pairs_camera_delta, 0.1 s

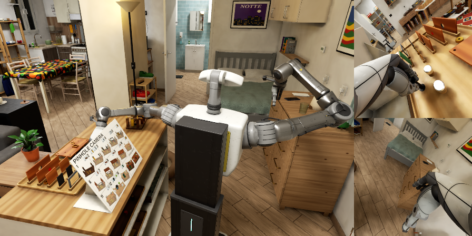R 603 -107 1371, 0 91 42, 44 -38 81, 104, tips 9 -10 133, 25 112 135, 7 113 135, -11 113 131. L -483 198 1328, 0 91 42, 20 -41 89, 5, tips 16 -38 134, 26 -59 136, 7 -59 136, -11 -43 68. Base. Camera 808, 0 -91 -42

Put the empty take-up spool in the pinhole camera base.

R: position x=+0 y=+0 z=+0 rotation rx=+0.1 ry=+0.0 rz=+0.0 | L: position x=+0 y=-25 z=-12 rotation rx=+0.1 ry=+0.0 rz=+0.0 grip=-5 thumb thumb_x=+1 thumb_y=-11 thumb_z=-4 index index_x=-1 index_y=+6 index_z=-3 middle middle_x=+0 middle_y=+6 middle_z=-3 ring ring_x=+0 ring_y=+0 ring_z=-2 | base forward=+0 left=+0 turn_left=+0.0
